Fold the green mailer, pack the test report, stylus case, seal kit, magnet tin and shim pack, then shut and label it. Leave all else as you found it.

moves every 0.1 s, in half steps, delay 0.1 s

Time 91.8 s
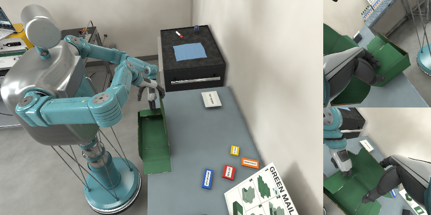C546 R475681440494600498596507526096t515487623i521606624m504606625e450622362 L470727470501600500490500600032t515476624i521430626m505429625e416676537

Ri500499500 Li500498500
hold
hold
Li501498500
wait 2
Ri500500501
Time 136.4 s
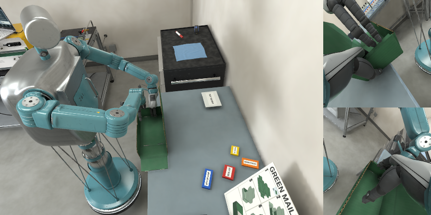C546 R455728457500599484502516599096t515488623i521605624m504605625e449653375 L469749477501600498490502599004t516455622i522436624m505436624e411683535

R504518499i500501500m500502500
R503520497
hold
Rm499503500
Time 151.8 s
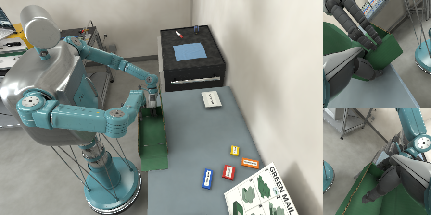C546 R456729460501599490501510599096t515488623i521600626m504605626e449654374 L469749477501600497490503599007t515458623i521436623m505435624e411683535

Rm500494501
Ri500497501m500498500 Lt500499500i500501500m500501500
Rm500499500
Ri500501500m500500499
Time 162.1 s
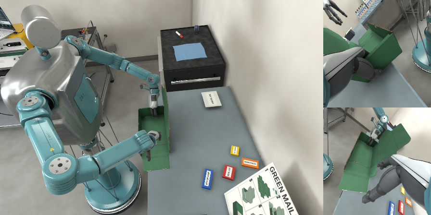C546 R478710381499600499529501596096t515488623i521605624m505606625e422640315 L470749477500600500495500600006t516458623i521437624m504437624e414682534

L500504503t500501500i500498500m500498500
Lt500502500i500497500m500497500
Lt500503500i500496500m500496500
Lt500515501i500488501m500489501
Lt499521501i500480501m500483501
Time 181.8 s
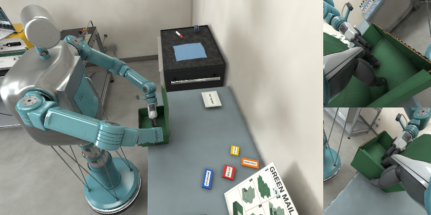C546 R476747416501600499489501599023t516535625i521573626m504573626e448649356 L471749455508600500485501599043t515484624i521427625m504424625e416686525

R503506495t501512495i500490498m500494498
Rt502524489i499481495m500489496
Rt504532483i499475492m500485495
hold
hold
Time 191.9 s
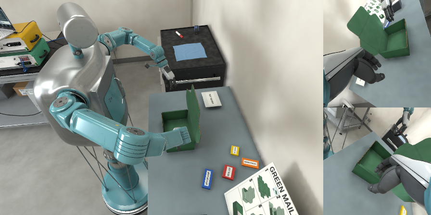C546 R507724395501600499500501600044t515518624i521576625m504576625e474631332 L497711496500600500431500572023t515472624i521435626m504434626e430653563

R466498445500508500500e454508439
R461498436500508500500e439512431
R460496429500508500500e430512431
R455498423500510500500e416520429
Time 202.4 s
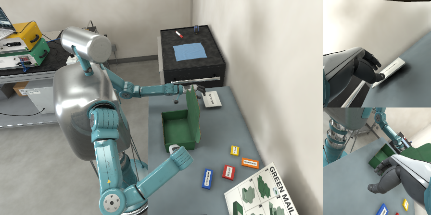C546 R503724371501600501485500599044t515518624i521576625m504576625e450688313 L549739500569572505428569494023t515472624i521435626m504434626e427719503

L504548502
L506548500e512498480
L512528498e515492484
L518512500e524486488
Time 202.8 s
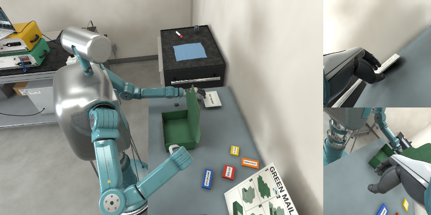C546 R503724371501600501485500599044t515518624i521576625m504576625e450688313 L550746500569572505428569494023t515472624i521435626m504434626e428719500

L523506502e527482488
L521504503e526484491
L517502501e520486493
Le510492497
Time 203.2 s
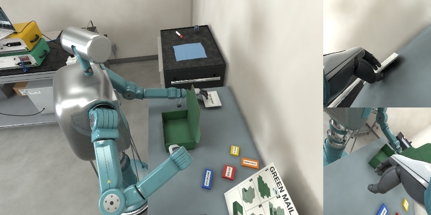C546 R503724371501600501485500599044t515518624i521576625m504576625e450689313 L555747500569572505428569494021t516470624i521435626m504434626e434715497

Lt499503501
L500502500
Lt499503501
Lt499500501i500504500m500503500
Lt500496501i500506500m500506500
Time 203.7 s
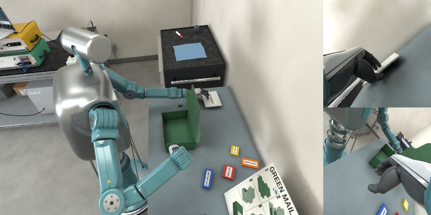C546 R503724371501600501485500599044t515518624i521576625m504576625e450688313 L555747500569572505428569494021t515470624i521435626m504434626e435715497

Lt500496500i500506500
Li500505500m500501500
Lt501492497i500505498m500503498
hold
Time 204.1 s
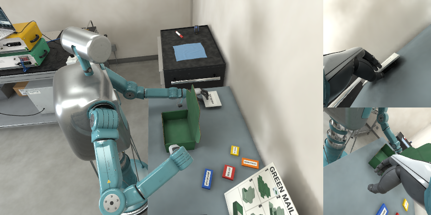C546 R503724371501600501485500599044t515518624i521576625m504576625e450688313 L555747500569572506428570494014t515468625i521440626m504437626e435715497

Li499505498
Li499506498m500504499
Lt500495499i499507498
L500502500t500494498i500508497m500505498
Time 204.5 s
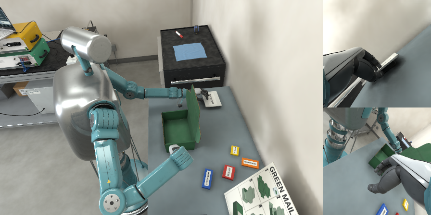C546 R503724371501600501485500599044t515518624i521576625m504576625e450688313 L556747500570572506429570494010t516464623i521440625m504438625e435715497

L497496500500498497500t500493498i500508497
L497490500502498493500t500492498i500509497
L494484500501500489500t501492498
L496476501501502486500t501491497i499508497
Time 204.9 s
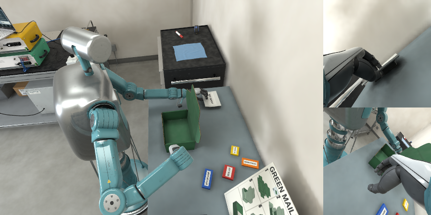C546 R503724371501600501485500599044t515518624i521576625m504576625e450688313 L555745500572569507431572494005t515462623i521443624m504442624e434716495

L493476501500500484500t501491497i499509497m500503500
L492474499501500483500t501490497
L489472499502500480500t501489496i499510496m501503499
L488464502503500482500t501488496i499511496m501504498
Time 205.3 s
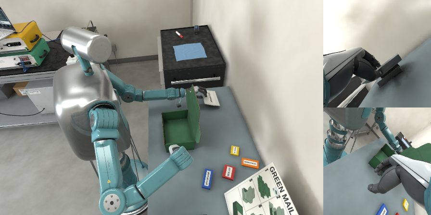C546 R503724371501600501485500599044t515518624i521576625m504576625e450688313 L554740500580560506440580495002t515460623i521444624m504443624e431718493

L488436502501500502500t501487496m500505498
L487408500498500523500t502487495i500511496m500505498e480502593
L488402495496500538500t502486495i500513495m500506498e504474620
L489416491495500546500t502485494i500514494m500507497e534446605
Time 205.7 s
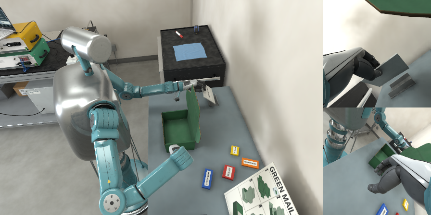C546 R503724371501600501485500599044t515518624i521576625m504576625e450688313 L551725501576564507436577494000t515459623i521445625m504443624e427720501

L495426497495500549500t502483493i499514494
L494432500496500548500
L484444500499502535500t503481492i498515493m501508496e542440540
L469454500500502521500e515460542
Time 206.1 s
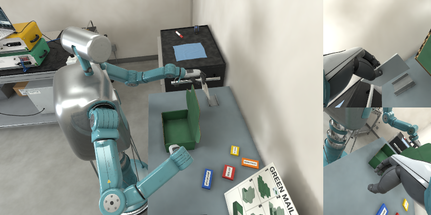C546 R503724371501600501485500599044t515518624i521576625m504576625e450688313 L549710500551586505414551492000t515459623i522445625m504443625e437707517

L439464502499500511500t503479491i498517493m501509496e482488544
L410466503498500507500t503478490i497517492
L385472503t503477490i497517492
L372476504500500503500t504476489i500519491m500509496
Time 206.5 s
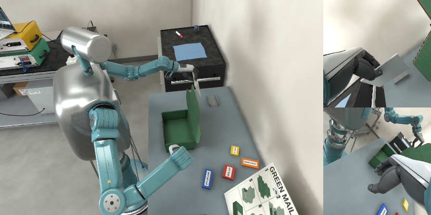C546 R503724371501600501485500599044t515518624i521576625m504576625e450688313 L534702500544590504411544492000t513459623i517445625m505444624e435703526

L372482507500498503500t506475488i503520491
L383484508498498504500t506474487i503520490
L410488503t506473487i501521490
L439492496500500503500t505472486m501509495
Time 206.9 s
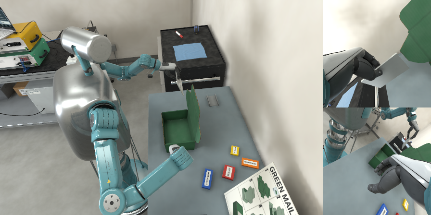C546 R503724371501600501485499599044t515518624i521576625m504576625e450688313 L508699501543590504410543492000t514459623i521446625m504444625e420708535

L470496481501500504500
L495500463500500506500e525498484
L508502435500498506500e547502463
L511504412500498506500e561500451
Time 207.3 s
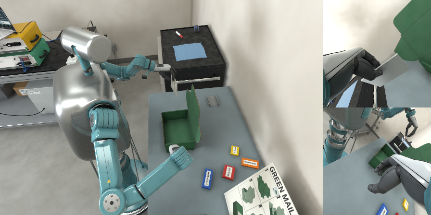C546 R503724371501600501485500599044t515518624i521576625m504576625e450688313 L502698495540591504409540492000t515459623i522446625m505444625e419709535

L513506389e571498435
L514508375498500504500e571500416
L519508365498500504500e568498400
L522508363501500504500t506471485i497520489m499511494e562492394
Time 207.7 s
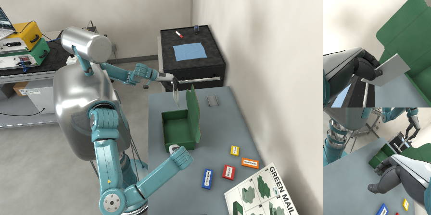C546 R503724371501600500485500599044t515518624i521576625m504576625e450688313 L505700471537593504408537491000t515459623i522446625m505444625e433709521

L521510367500500503500e558474414
L517516378500500503500e559454440
L518518398e553446457
L522520418498502501500m502510495e542450467
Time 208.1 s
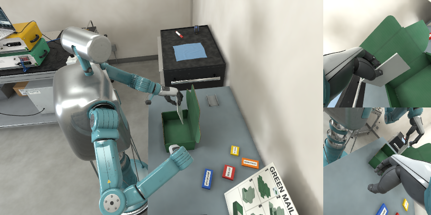C546 R503724371501600500485500599044t515518624i521576625m504576625e450688313 L509703444535594505407535491000t515459623i523447625m503444624e446703502

L523528447e525464484
L522542473e513478500
L519562492499500498500e506488516
L517576501499500496500e501494523
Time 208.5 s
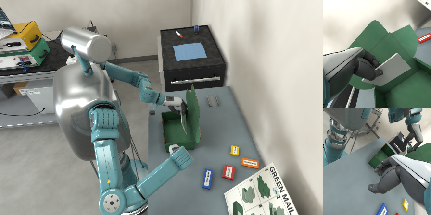C546 R503724371501600500485500599044t515518624i521576625m504576625e450688313 L514710434535594504407535491000t516459623i523447625m505444625e452695498

L511572504e494506518
L505560503e489516509
L501546502499500498500e488518502
L501532502
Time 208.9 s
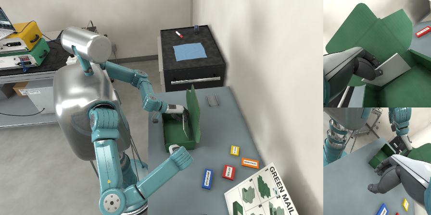C546 R503724371501600501485500599044t515518624i521576625m504576625e450689313 L516724435536593504407537491000t516459623i523447625m505444625e451696501

L500516500
L500506500
hold
hold
L494508500t504477490i497517492m500508496
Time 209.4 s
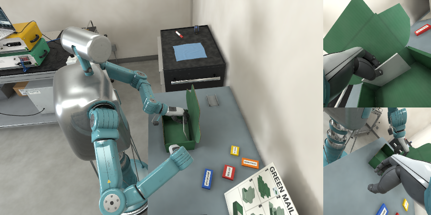C546 R503724371501600501485500599044t515518624i521576625m504576625e450688313 L516727435537593504408537491000t516459623i523447625m505444625e450698501

L487516500t503484494i497512494m500505497
L475518498500500503500t503489496i500510496m500503498
L464516494499500508500t504491497i503508497m500501499
L455520494499500511500t503493498i500506498m500501500
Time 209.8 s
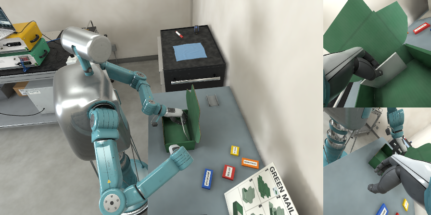C546 R503724371501600501485500599044t515518624i521576625m504576625e450688313 L514730435536593504407536491000t515460623i520446625m505445624e449700501

L454522495499500514500t502495498m500501500e490512503
L458526497499500517500t502495498i500505498m499500500e491510502
L463532497498500520500i500504498e492512499
L470538499500500521500t501495499i500503499m500499501e490514498
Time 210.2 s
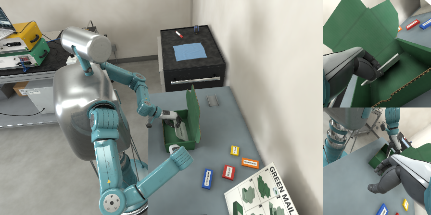C546 R503724371501600501485500599044t515518624i521576625m504576625e450688313 L504734433527596503404527490003t516463624i521446625m504445624e447702501

L479542500498500523500m500499501e492512496
L497546500496500529500
L513544500497500534500t500494498i500503499
L514528498498500523500i500502499
